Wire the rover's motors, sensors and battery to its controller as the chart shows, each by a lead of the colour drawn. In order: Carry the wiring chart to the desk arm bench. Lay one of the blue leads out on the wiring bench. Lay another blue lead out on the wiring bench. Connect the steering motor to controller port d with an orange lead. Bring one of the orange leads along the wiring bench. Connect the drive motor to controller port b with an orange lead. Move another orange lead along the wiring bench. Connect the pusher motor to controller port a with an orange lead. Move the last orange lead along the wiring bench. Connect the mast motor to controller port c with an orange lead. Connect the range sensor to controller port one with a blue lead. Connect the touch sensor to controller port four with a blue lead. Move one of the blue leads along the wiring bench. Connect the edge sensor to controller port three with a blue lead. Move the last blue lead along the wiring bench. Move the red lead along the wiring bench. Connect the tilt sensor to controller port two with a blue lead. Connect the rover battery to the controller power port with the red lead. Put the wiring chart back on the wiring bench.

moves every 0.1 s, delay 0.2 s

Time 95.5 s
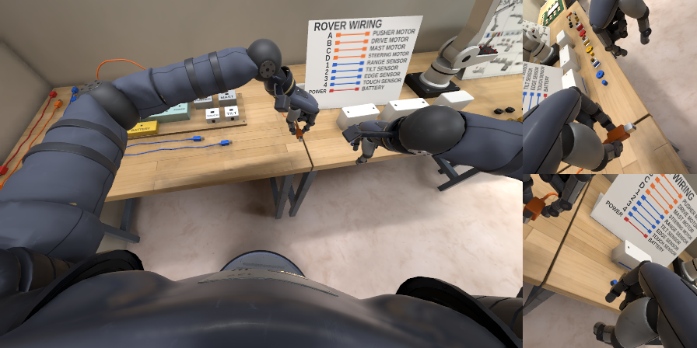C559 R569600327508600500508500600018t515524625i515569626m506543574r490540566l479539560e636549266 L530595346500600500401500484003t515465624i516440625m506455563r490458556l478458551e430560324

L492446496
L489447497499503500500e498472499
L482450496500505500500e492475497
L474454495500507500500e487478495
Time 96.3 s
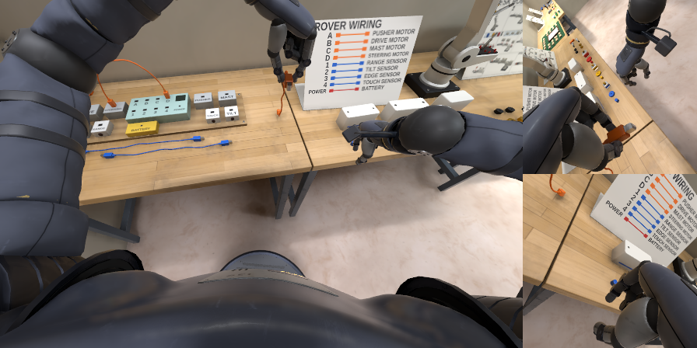C559 R569600327508600500508499600018t515524625i515569626m506543574r490540566l479539560e636549266 L514553342500600500400500498003t515465624i516440625m506455562r490458556l478458551e424540323

L446498492500514500500
L445503492499514500500
L445507493499513501500e469511483
L446510493499513501500e468511480
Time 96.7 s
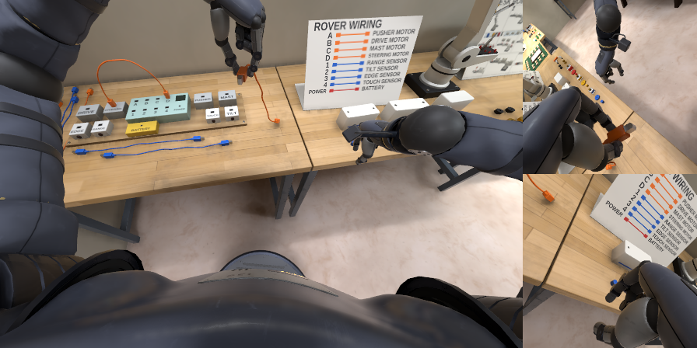C559 R569600327508600500508499600018t515524625i515569626m506543574r490540566l479539560e636549266 L491549339500600501402500519003t515465624i516440625m506455562r490458556l478458551e410542318

L447513492499513501500e470512479
L447515492499513500500e472513479
L448518493499512500500e474514477
L449521493500512501500e475510476
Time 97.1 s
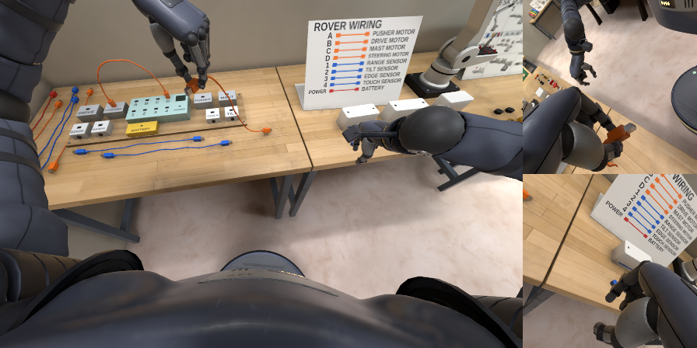C559 R569600327508600500508500600018t515524625i515569626m506543574r490540566l479539560e636549266 L468554335500600500407500537003t515465624i516440625m506455562r490458556l478458551e396547309

L450523492500512501500
L450524492499511501500t503484494r500499500
L451525493499510501500
L452527493500510501500
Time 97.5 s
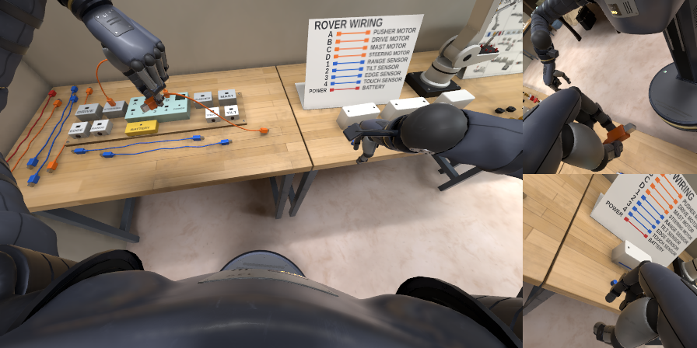C559 R569599327508600500508499600018t515524625i515569626m506543574r490540566l479539560e636549266 L446562332500600500415500553003t515465624i516440625m506455562r490458556l478458551e385551298

L453528493500510501500
L454529493499509500500e485500474
L455530494499509500500e485491473
L456531494500509501500e487489475
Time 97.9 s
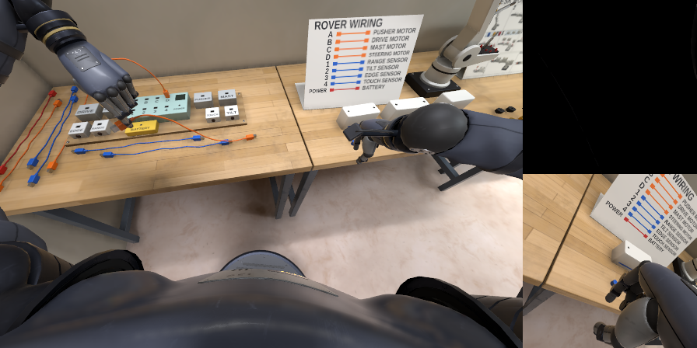C559 R569599327508600500508499600018t515524625i515569626m506543574r490540566l479539560e636549266 L425574329500600500424500565003t516465624i516440625m506455562r490457556l478458551e376556286

L457532493501508501500e490493479
R500499500 L458533493500507500500e492497481
L459536494500506500500e494500484
L461538494500506501500
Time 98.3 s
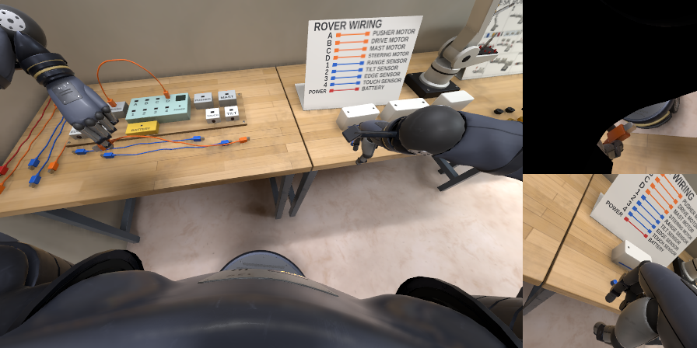C559 R569600327508600500508500600018t515524625i515569626m506543574r490540566l479539560e636549266 L405588326500600500433500574003t516465624i516440625m506455562r490457556l478458551e371553275

L463539495500505501500
L464540495500504500500
L466541495501504500500
L469541496501504501500
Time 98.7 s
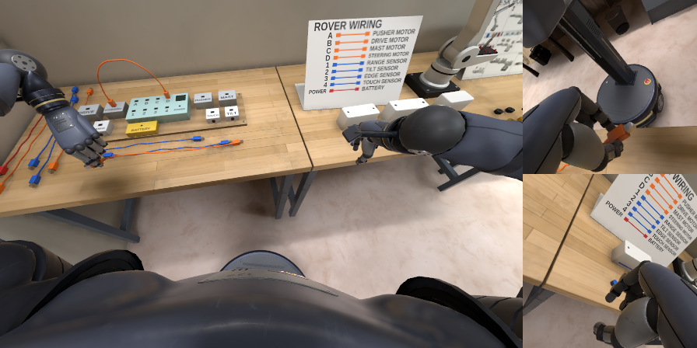C559 R569600327508600500508499600018t515524625i515569626m506543574r490540566l479539560e636549266 L388605323500600499439501579003t516465624i516440625m506455562r490457556l478458551e369554270

L474538496
L480533497500501501500
L486527498500501500500
L490520499
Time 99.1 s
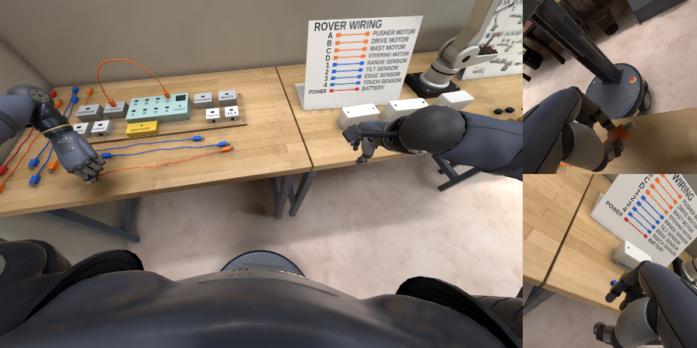C559 R569600327508600500508499600018t515524625i515569626m506543574r490540566l479539560e636549266 L375624321500600499443501582003t516465624i516440625m506455562r490457556l478458551e369558270

L495510500
L499503500
hold
hold
